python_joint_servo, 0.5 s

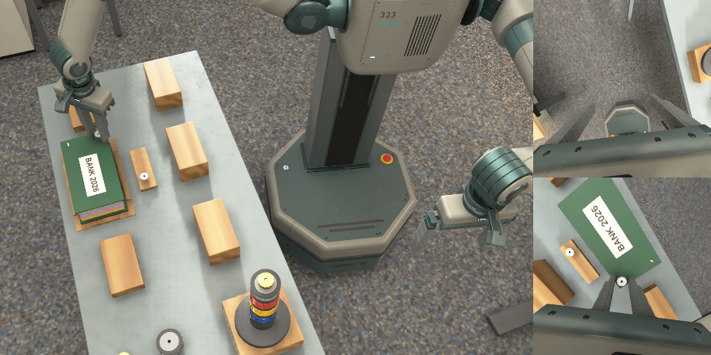R joints -1 130 -74 103 157 -30 149, 173 -765 881, 0 0 -100, -49 -87 0, 31. L joints 85 6 -62 79 79 -115 70, 639 -27 1026, 0 0 -100, 0 -100 0, 128. Torso joints 655. Base. Camera 1058 -482 1986, -54 10 -84, 12 99 4
right.servo_j([-0.012, 2.261, -1.300, 1.794, 2.745, -0.516, 2.609])
right.gripper.move(0.031)
left.servo_j([1.484, 0.097, -1.090, 1.377, 1.379, -2.013, 1.215])
left.gripper.move(0.128)
torso.move(0.655)
base.move(0.000, 0.000, 0.000)

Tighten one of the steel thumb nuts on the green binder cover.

right.servo_j([0.274, 2.216, -1.327, 1.798, 2.303, -0.646, 1.830])
